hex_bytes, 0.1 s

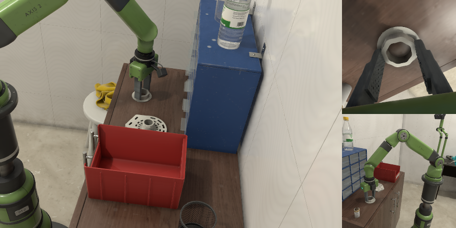R -25 763 991, -1 100 -1, -46 -1 -89, 47. Camera 776, 6 65 76, 100 -10 0

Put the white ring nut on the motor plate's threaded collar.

8038127CD800800800AEC
